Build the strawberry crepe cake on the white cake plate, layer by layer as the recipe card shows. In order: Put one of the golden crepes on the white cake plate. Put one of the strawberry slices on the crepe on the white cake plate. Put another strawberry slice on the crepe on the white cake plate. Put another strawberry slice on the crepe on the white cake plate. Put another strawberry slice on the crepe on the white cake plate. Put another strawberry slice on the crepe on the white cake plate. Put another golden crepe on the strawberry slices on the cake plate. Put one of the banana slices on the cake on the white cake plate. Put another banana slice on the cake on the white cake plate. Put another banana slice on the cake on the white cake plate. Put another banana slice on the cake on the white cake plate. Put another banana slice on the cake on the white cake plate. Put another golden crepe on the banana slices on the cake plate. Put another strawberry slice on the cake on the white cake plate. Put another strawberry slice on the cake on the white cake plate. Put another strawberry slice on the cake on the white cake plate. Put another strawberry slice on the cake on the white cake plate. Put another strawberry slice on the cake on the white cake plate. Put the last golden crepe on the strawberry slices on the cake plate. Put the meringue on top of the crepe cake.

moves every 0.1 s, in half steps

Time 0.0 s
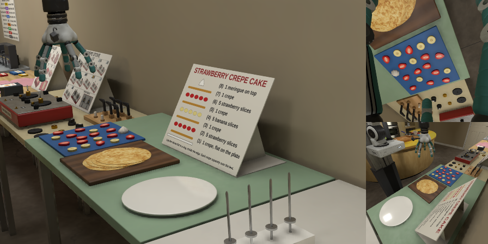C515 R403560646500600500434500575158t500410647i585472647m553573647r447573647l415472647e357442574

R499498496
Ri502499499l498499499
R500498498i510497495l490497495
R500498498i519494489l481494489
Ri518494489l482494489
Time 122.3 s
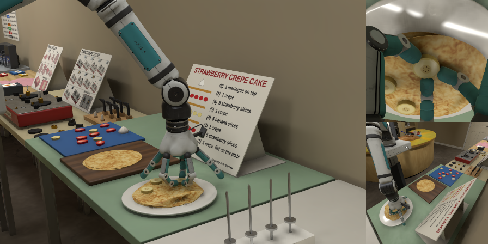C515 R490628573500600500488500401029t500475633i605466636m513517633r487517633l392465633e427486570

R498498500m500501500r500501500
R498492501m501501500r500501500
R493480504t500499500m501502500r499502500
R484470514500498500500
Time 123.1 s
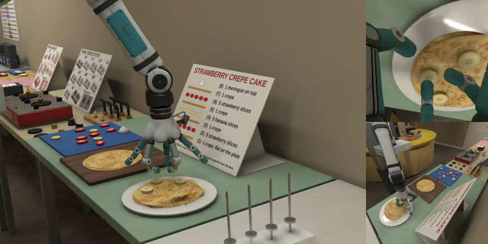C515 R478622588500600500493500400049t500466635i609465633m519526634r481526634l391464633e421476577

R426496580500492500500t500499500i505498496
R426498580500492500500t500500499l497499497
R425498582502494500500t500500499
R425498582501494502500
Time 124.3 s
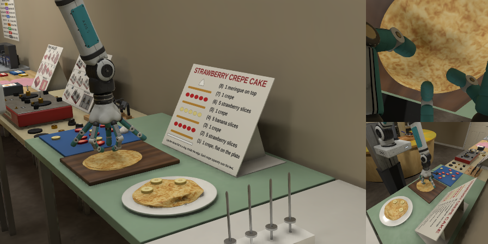C515 R433622640500600500509500400052t500466634i613463629m520527635r480527635l388463629e399468610

R428498579500492502500
R430498581500494502500
R430498581502494500500
R428496581502492500500i502499498
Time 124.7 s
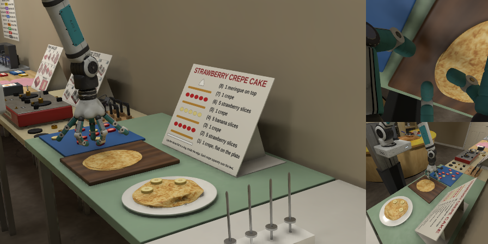C515 R415622660500600500515499401052t500466634i611464631m520527635r480527635l388463629e389469621

R426496580502492500500
R426498578501492502500
R428498579501492502500i500500499
R430498581502494500500
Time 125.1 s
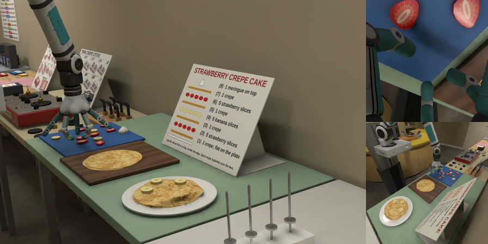C515 R400622678500600500521500402052t500466634i612464630m520527635r480527635l388463629e379471629

R428498579502494500500i500500499
R426496578502492500500i502499498
R429498577500492500500i502499498
R431500577500494500500
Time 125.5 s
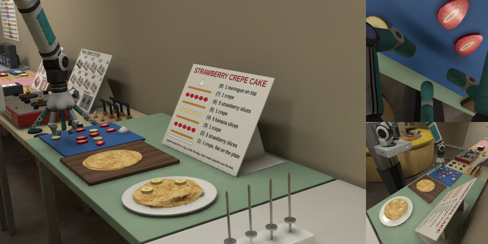C515 R386622694501600499525499403052t500466634i610464632m520527635r480527635l388463629e369476637

R435510570501494502500i504499496
R443518562501494502500i504499496
R463524540502496500500
R481524520
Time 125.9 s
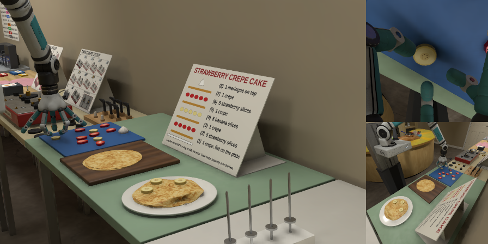C515 R373627708500600499529499404052t500466634i610464632m520527635r480527635l388463629e362484643

R495516505
hold
hold
hold
hold
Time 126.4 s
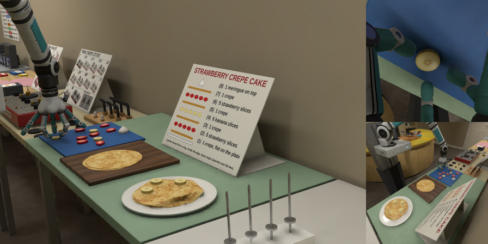C515 R373628708500600500529500404052t500466634i610464632m520527635r480527635l388463629e362486644

hold
R501496496
R501496494
hold
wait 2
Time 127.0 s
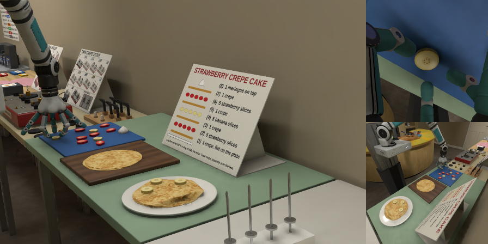C515 R373628708500600500529500404052t500466634i610464632m520527635r480527635l388463629e362486644

R498516500t500504498i503499497m498497498r502497498
R498530501t500505498m497496498r503496498
R498524500
Rm498497499r502497499
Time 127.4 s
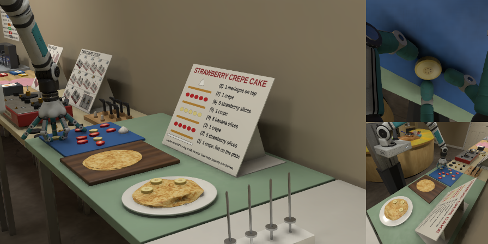C515 R373632708500600500529500404043t500471632i610464632m518524633r483524633l388463629e362489646

Rm497496500r503496500
Rt500501500
Rm497496500r503496500
Rt500503500m497496500r503496500
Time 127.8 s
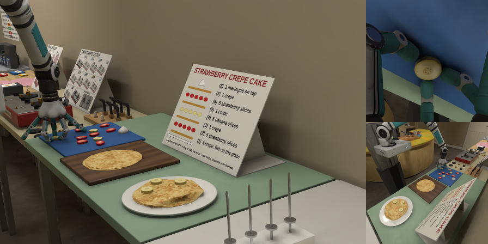C515 R373632708500600500529500404037t500471632i610464632m515521632r485521632l388463629e362489646

Rt500505500m497496500r503496500
Rm497496500r503496500
Rt500502500m497496500r503496500
Ri502499498m499499499r501499499l501500501
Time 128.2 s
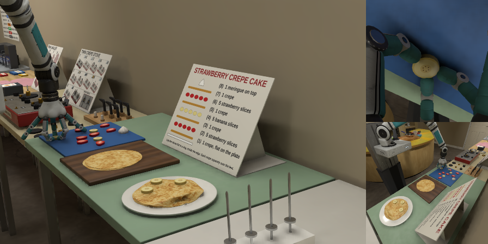C515 R373632708500600500529500404028t500475633i610464632m512517633r488516633l388463629e362489646

R500494498t500501499i499500500l505502504
R500488498i498501501l506502505
R500482498i498501502l506502505
R501476496l505502504
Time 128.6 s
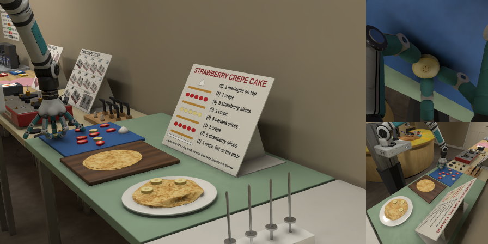C515 R373630708500600500529500404029t500475632i605466636m513517632r488517632l393465634e362488645

R504466491
R510458486i501500499l504501503
R510464484
R508476485
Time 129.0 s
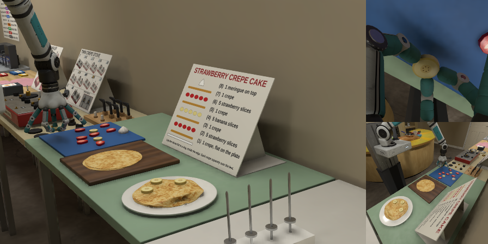C515 R375623706500600500529500404029t500475632i606466635m513517632r488517632l398467638e362482642

R504488491i498500501
Ri497501502r500499499
hold
Ri497501502
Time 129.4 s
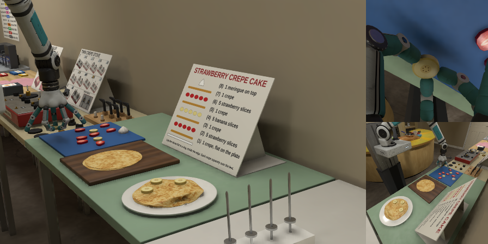C515 R375622705500600500529500404029t500475632i604466636m512517632r487517632l398467638e363480641

R499498496
R508498485m500499500
R518498470i500499500r501500500l499500499
R535496445500502500500i501500499
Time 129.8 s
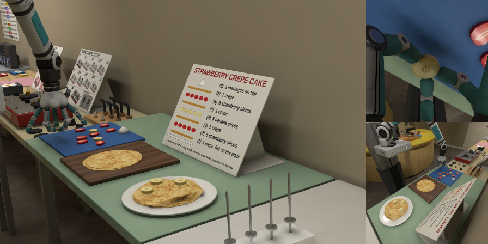C515 R378622701500600500529500404029t500475632i602466637m513517633r488517632l398467638e364479640

R550496426l498500499
R559498414500502500500t500501499i502500499l498499499
R560498410500502500500r500499500
R561498408500504500500l499500499
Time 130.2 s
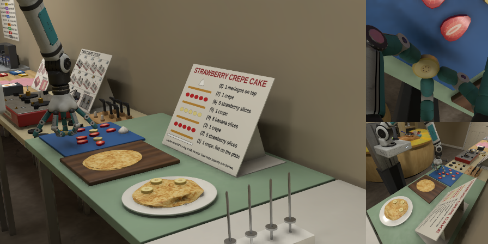C515 R389622685500600500527500404029t500475632i605466636m513517633r488517632l396466636e371473634

R561500406l499500499
R561498406
R561496408500502500500i500500499m499500499
R560496410500504500500
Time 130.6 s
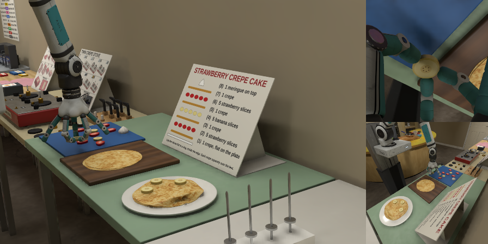C515 R402622666499600501525501403029t500475632i604466636m513517633r487517633l395466636e381468625

R561496408
R559496408499502498500
R559498408499504498500
R559498408
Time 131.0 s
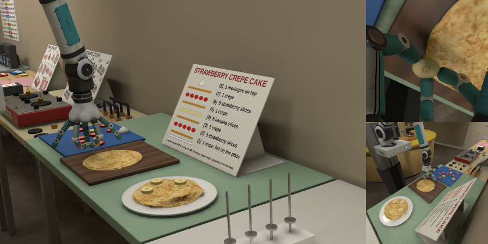C515 R417621644500600501523501403030t500475632i605466635m512518632r487517633l395466636e390465615

R560500410
R561500408498502500500
R561498408498504500500
R559496408
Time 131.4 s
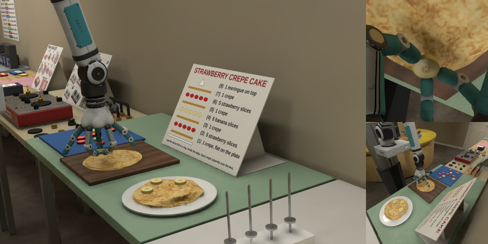C515 R430622624500600500521500402030t500475632i605466635m512518632r487517633l395466636e399464604

R558498410500502500500
R560498410500502500500
R562500411498504500500
R560500410
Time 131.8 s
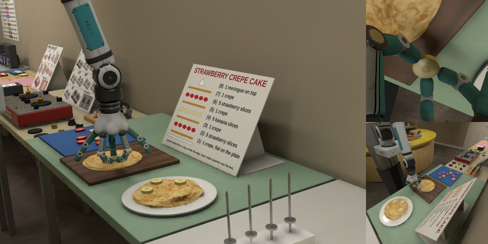C515 R444622605499600500519501402030t500475632i605466635m512518632r487517633l395466636e407465591

R560500410499502498500
R560498410500502498500
R560498410500504500500
R560498410
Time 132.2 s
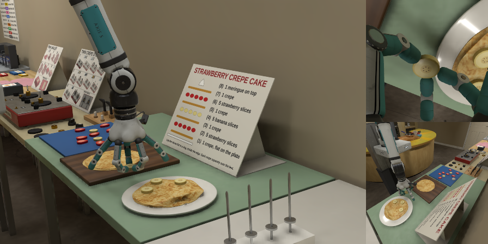C515 R457622585499600501517501401030t500475632i605466635m512518632r487517633l395466636e413467579

R558498410498502500500i501500500m500499500r502499499
R558498410499502498500
R558498410499504498500
R555500413
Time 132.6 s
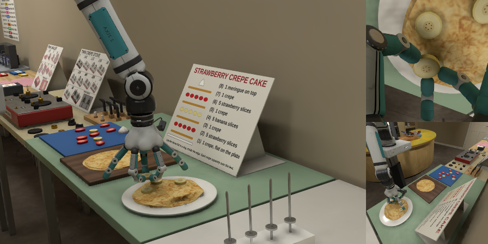C515 R468622568500600501515501401029t500475632i606466635m513518633r488517632l395466636e417471567

R554504419498502500500
R546514431
R537522445
R522526464
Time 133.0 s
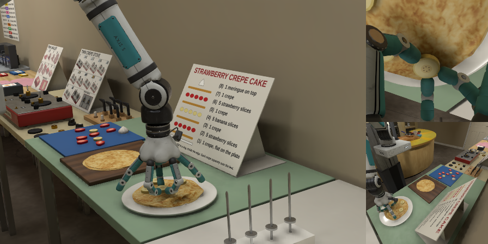C515 R480626552499600500514500401029t500475632i606466635m513518633r488517632l395466636e422478558

R509526482
R501516494
hold
hold
R498498500500502500500
